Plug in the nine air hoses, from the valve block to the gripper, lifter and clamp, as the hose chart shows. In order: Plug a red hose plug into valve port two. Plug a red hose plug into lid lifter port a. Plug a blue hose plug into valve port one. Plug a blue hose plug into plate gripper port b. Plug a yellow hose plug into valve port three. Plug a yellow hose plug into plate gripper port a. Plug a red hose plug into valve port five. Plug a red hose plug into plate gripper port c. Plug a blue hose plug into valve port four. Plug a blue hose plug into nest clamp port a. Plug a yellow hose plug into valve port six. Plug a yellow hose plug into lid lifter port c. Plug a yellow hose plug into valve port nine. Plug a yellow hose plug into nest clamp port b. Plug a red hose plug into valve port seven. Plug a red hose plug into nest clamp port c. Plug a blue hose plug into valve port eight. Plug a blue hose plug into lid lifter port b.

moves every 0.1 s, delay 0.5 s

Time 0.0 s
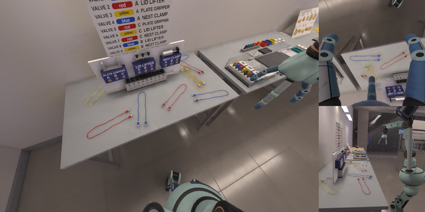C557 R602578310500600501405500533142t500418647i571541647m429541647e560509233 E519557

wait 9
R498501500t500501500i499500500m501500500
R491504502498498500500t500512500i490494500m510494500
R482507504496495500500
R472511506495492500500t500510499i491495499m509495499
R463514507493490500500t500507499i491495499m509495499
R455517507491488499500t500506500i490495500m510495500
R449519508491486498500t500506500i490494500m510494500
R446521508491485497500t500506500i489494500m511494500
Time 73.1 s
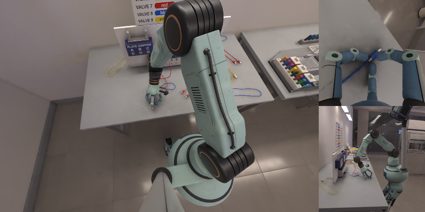C568 R491665314493579439409470470018t500484632i515509633m486510633e519543311 E491568

Rt500500499i498499499m501499499
Rt500501498i494497496m504497496
Rt500501498i493496496
Ri494497497
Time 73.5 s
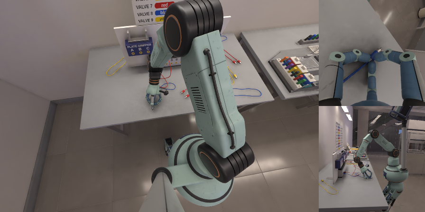C568 R491665314493579439410469470010t500488632i512507633m489506633e519543311 E491568

Ri496498499
hold
Ri498499500
Rt500503498
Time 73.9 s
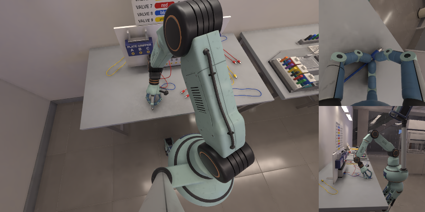C568 R491665314493579439410469470009t500490632i513507633m490506632e519543311 E491568

Rm505497497
R500498500i497498500m505496496
R500495500t500504497m506496495
R501491499i496497499m507495495
R501487500t500505496i496497498m507495494
R500484501501502500500t500506496i493496495m508495494
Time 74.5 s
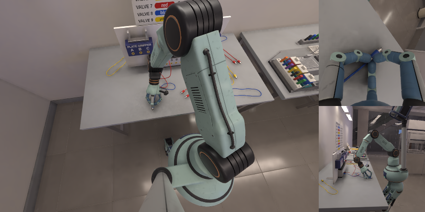C568 R491665314493579439410469471007t500490632i511506631m490506632e519543311 E491568

R499481502502505499500i492496495m509494494
R498480504504510498500
R498483505505514498500
R498487507506519497500t500506497m508494494
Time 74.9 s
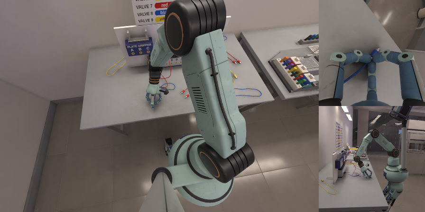C568 R491662313493579439410469470005t500490632i510505632m491506632e520541310 E491568

R497490508507522496500
R497491509508525496500
R497492510508526496500
R497492511507526497500
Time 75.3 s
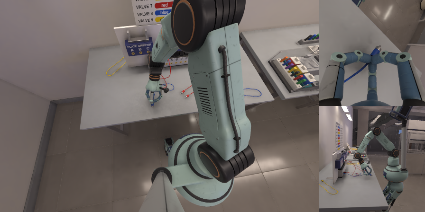C568 R490654315488582444406472479001t500491631i506503629m492506632e523535305 E491568

R497491511507526498500t500506496m509493493
R497491511507526498500
R496491510506525498500t500507496i494497496
R496491510505525499500t500506496i495497496
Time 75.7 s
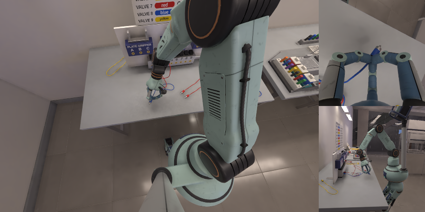C568 R489650319476588459403478510001t500491632i506503630m492506632e528527299 E491568

R496491511505526500500
R496491511505526501500t500506496
R496491510505525501500t500507495i493496495m510492491
R495491509504524502500t500508495i492496495m511491491
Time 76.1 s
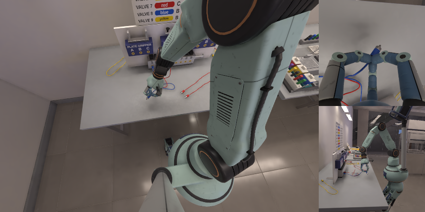C568 R487646324467592480413479545001t500491632i506503630m493506633e532520292 E491568

R494491508503523503500t500509494i491495494m512491490
R493492507502523503500i491495493m512491489
R492492504501523504500m513491489
R492492504500523505500
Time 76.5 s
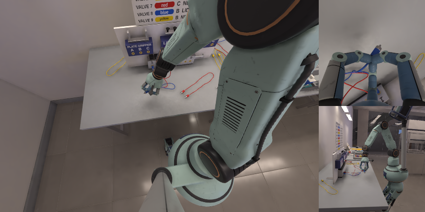C568 R485642330463593500437474574001t500491632i506503630m493506633e535515285 E491568

R492492505500523505500
R495492511503524505500
R498491519506527505500
R500490521507527506500
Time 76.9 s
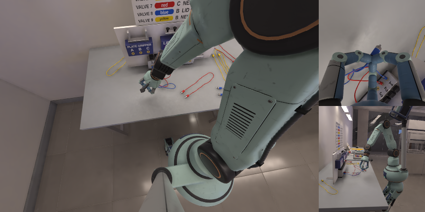C568 R483638334462591517468470590001t500491632i506503630m493506633e535513279 E491568

R498490518506526507500
R495489516506526508500
R495489516507526509500
R496489516507527510500
